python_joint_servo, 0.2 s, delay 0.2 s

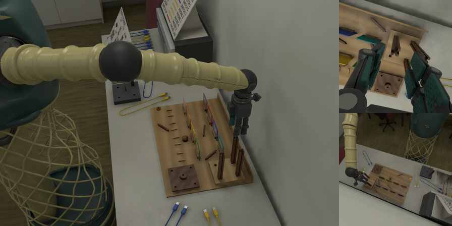R joints 118 43 30 76 -56 -60 19, 852 -504 1082, -1 0 -100, -12 -99 0, 45. Torso joints 838. Base. Camera 367 -1327 2068, 17 70 -70, 96 -29 -5
arm.servo_j([2.056, 0.751, 0.517, 1.321, -0.973, -1.042, 0.329])
arm.gripper.move(0.045)
torso.move(0.838)
base.move(0.000, 0.000, 0.000)

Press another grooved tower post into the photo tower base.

arm.servo_j([2.021, 0.752, 0.525, 1.314, -0.985, -1.010, 0.340])
torso.move(0.836)
